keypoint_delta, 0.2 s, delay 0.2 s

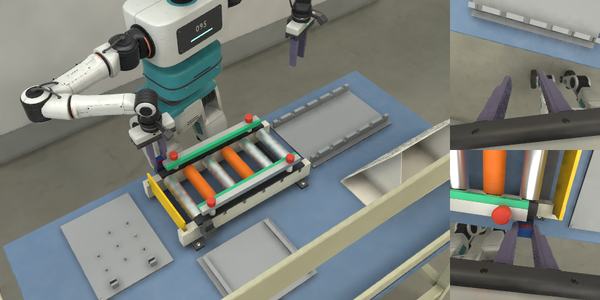R -236 1150 1016, 0 100 7, -83 4 -55, 25. L 237 1089 1447, 0 100 0, -55 0 -83, 52. Base. Camera 1248, -2 74 68, 100 2 0

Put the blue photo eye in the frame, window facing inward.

R500512511493502479508499489 L500500500502500503498500496 B500500500
